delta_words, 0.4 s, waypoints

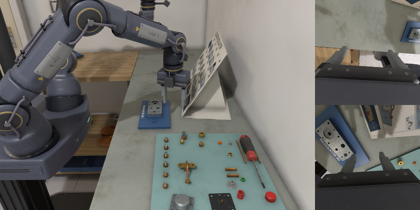R 47 410 794, 2 100 3, 90 0 -43, 63. L -48 249 1178, 0 100 0, -2 0 -100, 110. Base. Camera 1350, -2 47 88, 100 4 0

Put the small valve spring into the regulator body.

R right 106 near 101 tipaway 2 cw 26 tipright 2 close 41 L right 0 B500500500
